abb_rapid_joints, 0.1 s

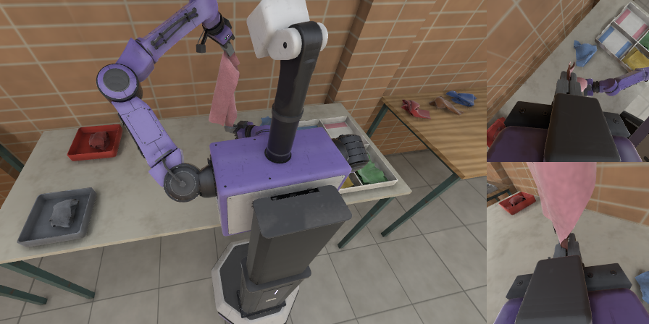R joints 23 28 129 117 -159 -45 39, 518 45 944, 71 64 -30, 67 -74 0, 6. L joints 132 30 83 82 -36 -86 20, 549 29 1295, 40 -43 -81, -84 -52 -14, 6. Torso joints 754. Base. Camera -306 190 1667, 63 -17 -76, -23 -97 3
T_ROB_R: MoveAbsJ [22.6,27.8,129.1,117.3,-159.3,-44.5,38.9], vmax, fine, tool0;
T_ROB_R: g_MoveTo 6.4;
T_ROB_L: MoveAbsJ [132.0,29.6,82.6,82.4,-35.7,-86.0,20.3], vmax, fine, tool0;
T_ROB_L: g_MoveTo 5.9;
Set_torso [754.3];
Set_base [0.0,0.0,0.0];

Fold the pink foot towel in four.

T_ROB_R: MoveAbsJ [26.3,31.8,128.8,120.5,-150.7,-48.8,38.3], vmax, fine, tool0;
T_ROB_R: g_MoveTo 5.4;
T_ROB_L: MoveAbsJ [131.1,31.6,83.3,83.9,-35.5,-85.3,18.0], vmax, fine, tool0;
T_ROB_L: g_MoveTo 1.8;
Set_base [0.2,0.0,0.0];
